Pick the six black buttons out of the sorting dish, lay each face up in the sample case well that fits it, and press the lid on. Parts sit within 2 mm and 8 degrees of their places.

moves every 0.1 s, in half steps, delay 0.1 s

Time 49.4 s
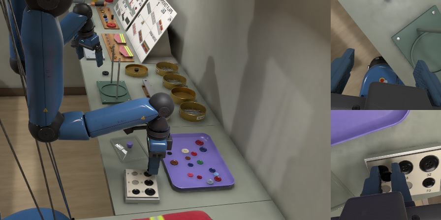C529 R516698515500600501512501401019e440654500 L445681671514597522585500447094e398654595

R455512463
R465520473
R482522485
R495518494
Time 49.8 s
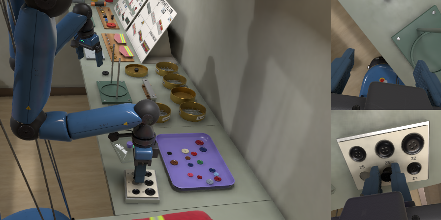C529 R507701507500600501511501401019e429653498 L445681671514597522585500447094e398654595

R500510500
hold
R500500500
hold
hold
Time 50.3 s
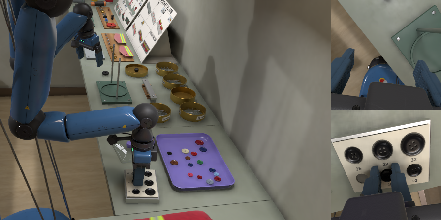C529 R507703507500600500511500401019e428653498 L445681671514597522585500447094e398654595

R503500500
R503502500
R501502498
hold
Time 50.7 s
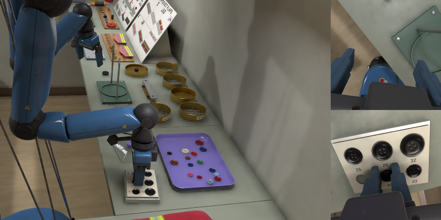C529 R507703507500600500511500401019e428653498 L445681671514597522585500447094e398654595

hold
R500500500
hold
hold
R501500498500500500507
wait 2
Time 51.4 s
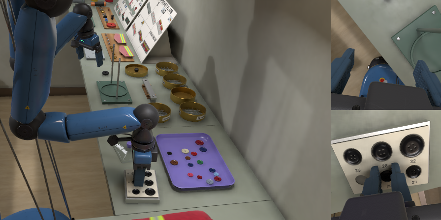C529 R507703507500600500511500401019e428653498 L445681671514597522585500447094e398654595

hold
hold
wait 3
R499490502
R499480504
